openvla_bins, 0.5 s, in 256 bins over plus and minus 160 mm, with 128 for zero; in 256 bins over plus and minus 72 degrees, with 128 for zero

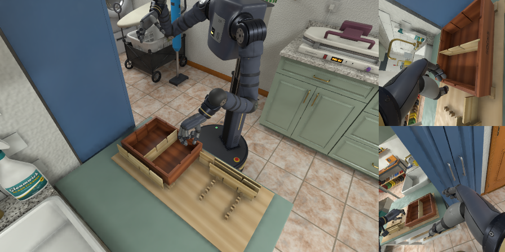R -186 -459 1033, 35 92 -16, -93 33 -16, 96, tips 15 -12 123, 21 106 124, 4 106 125, -13 107 122, -28 104 102. L 2 67 875, -1 93 36, 100 -2 7, 20, tips 15 -30 124, 24 -64 126, 6 -64 125, -10 -40 66, -21 -39 60. Base. Camera 809, 1 -71 -70

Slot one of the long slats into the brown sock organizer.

128 128 128 128 128 128 255 128 128 128 128 128 128 128 128 128 128 128 128 128 128 128 169 141 122 129 103 101 51 128 128 128 128 128 128 128 128 128 128 128 128 128 128 128 128 128 128
